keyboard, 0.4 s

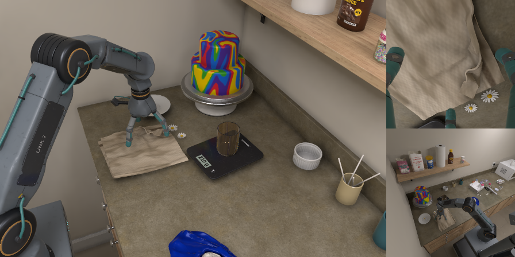R -161 789 971, 0 100 0, 59 0 81, 139, tips 0 -79 147, 66 39 147, -66 38 147. Camera 844, 1 62 78, 100 -1 0

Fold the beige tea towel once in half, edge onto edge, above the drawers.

> a18 f21 s25 z4 thumb 0 1 -1
